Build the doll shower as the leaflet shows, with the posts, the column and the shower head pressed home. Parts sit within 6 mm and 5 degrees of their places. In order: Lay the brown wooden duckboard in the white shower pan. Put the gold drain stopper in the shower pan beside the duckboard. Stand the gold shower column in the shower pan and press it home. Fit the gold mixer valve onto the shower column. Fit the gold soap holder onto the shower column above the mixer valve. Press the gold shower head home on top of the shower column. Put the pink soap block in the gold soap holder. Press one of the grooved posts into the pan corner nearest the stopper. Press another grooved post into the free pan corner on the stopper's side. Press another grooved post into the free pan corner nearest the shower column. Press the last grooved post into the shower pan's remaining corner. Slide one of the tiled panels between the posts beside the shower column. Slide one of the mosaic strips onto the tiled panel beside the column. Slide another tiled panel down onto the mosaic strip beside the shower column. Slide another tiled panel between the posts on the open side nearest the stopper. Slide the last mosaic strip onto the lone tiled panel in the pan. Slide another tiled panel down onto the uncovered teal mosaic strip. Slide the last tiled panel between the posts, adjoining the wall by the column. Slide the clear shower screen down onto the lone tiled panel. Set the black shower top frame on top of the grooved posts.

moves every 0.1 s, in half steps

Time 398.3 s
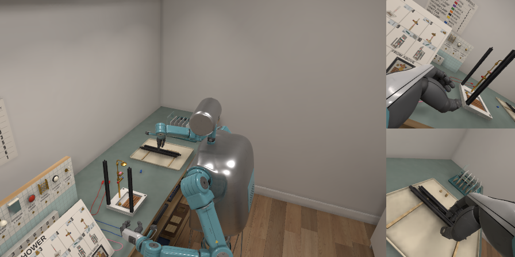C527 R458758671489599501523501597025t515527624i521567625m504568625e527724659 L446755491495526596600500505031t515477625i521430625m504430625e544750448

R520526545497514488500t500503500i500497500m500499500e501492506
R517526543497512488500t500507499i500495499m500497499
R516526537499510490500t500499500i500499500m500499500
R513528528500508492500t500504499i500496499m500497499
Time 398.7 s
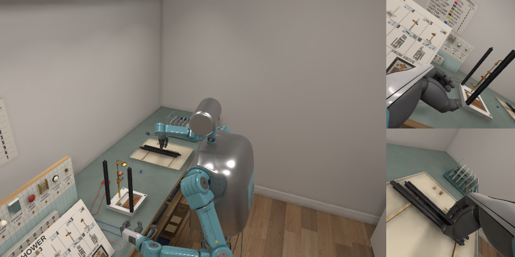C527 R462764679497600500531500595020t515530623i521564625m504566625e528723660 L446755491495526596600500505031t515477625i521430625m504430625e544750448

R509526518499506494500t500497501i500502501m500500501
R505522511499504496500t500499501
R503516503
R500510500
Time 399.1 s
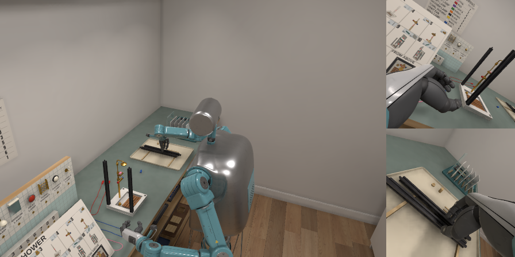C527 R463768681500600500534500594022t515528624i521565626m504566626e527724659 L446755491495526596600500505031t515477625i521430625m504430625e544750448

R500504500
R500502500
hold
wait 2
R498504500
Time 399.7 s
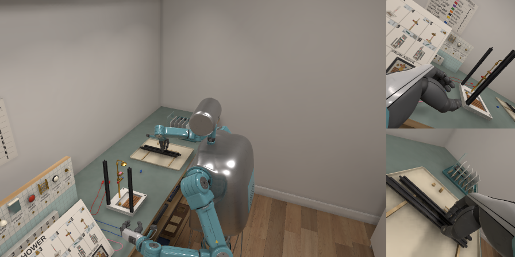C527 R463768681500600500534500594022t515528624i521565626m504566626e527724659 L446755491495526596600500505031t515477625i521430625m504430625e544750448

R499508502
R499514502
R499518504
R499520502
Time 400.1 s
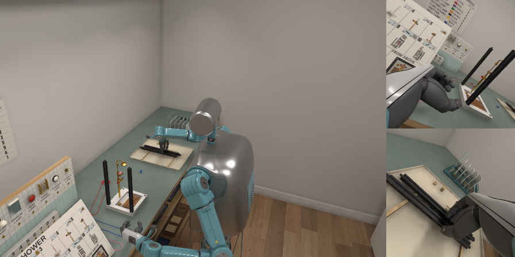C527 R462771682500600500534500594022t515528624i521565626m504566626e527725658 L446755491495526596600500505031t515477625i521430625m504430625e544750448

R498518500
R498512500
R500508500
R500506500m500501500
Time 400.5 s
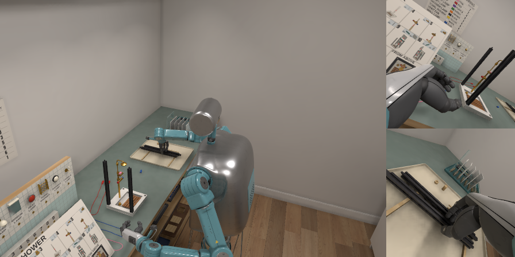C527 R462773682500600500534500594021t515528624i521565626m504565625e527726658 L446755491495526596600500505031t515477625i521430625m504430625e544750448

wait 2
R500502500
R497502497m501502501
R497504495
R497504495m501502501
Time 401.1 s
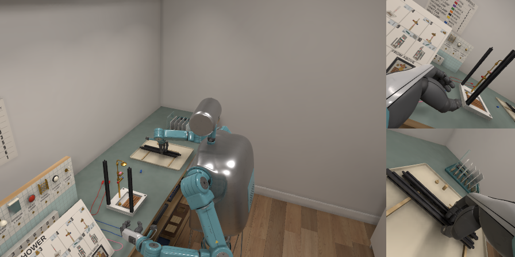C527 R462774681500600500534500594022t515528624i521565626m505565625e527726657 L446755491495526596600500505031t515477625i521430625m504430625e544750448

R499504494m500502500
R499504494
R499506494
R497508495
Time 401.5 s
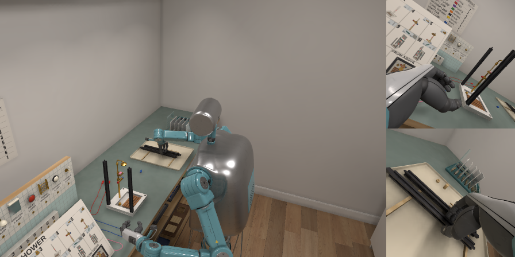C527 R461775680500600500534500594022t515528624i521565626m504566625e526727657 L446755491495526596600500505031t515477625i521430625m504430625e544750448

R497510497
R500512498
R500500500
hold
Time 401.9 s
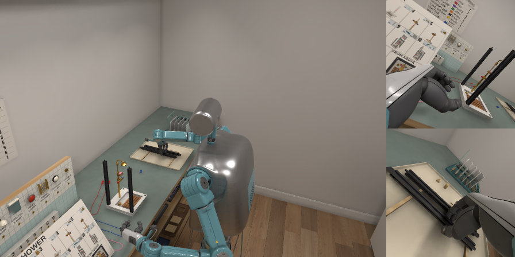C527 R461775680500600501534500594023t515528624i521565626m504567625e526727656 L446755491495526596600500505031t515477625i521430625m504430625e544750448

Rm499500501
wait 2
Rm500499501
Rm500499500
R499502496
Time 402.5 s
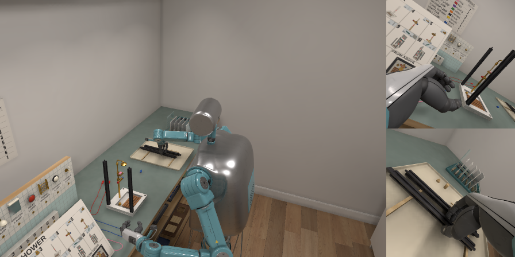C527 R461775680500600500534500594022t515528624i521565626m504566626e526727656 L446755491495526596600500505031t515477625i521430625m504430625e544750448

R499502494
R498504492
R499504494
R499506494
